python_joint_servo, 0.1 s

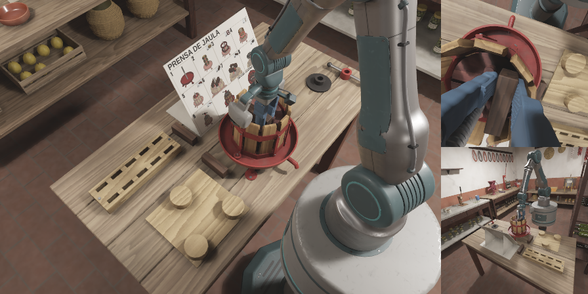R joints 21 24 132 0 24 -18, 396 -140 222, 0 0 -100, 6 100 0, 27. Torso joints 255. Base. Camera 98 430 1029, 35 -43 -83, -79 -62 -1
arm.servo_j([0.367, 0.415, 2.305, -0.001, 0.422, -0.308])
arm.gripper.move(0.027)
torso.move(0.255)
base.move(0.000, 0.000, 0.000)

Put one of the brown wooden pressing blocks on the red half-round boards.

arm.servo_j([0.369, 0.429, 2.308, -0.002, 0.402, -0.309])
arm.gripper.move(0.000)
